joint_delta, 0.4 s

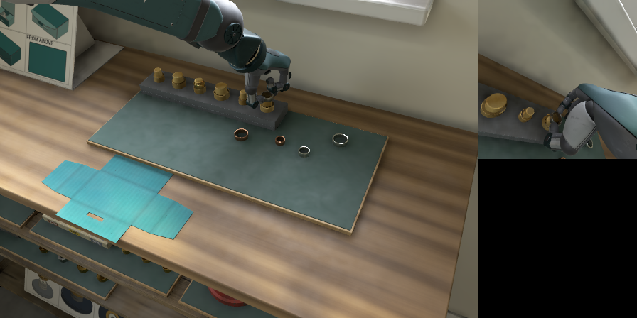R joints 12 43 84 16 0, 726 -126 53, 0 0 -100, 98 -21 0, 11, tips 17 28 107, 18 63 108, 7 44 68. Torso joints 480. Camera 170 -525 584, 53 46 -71, 62 -79 -5

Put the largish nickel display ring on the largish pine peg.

R500503501496500498t500501500i501496499m500501499
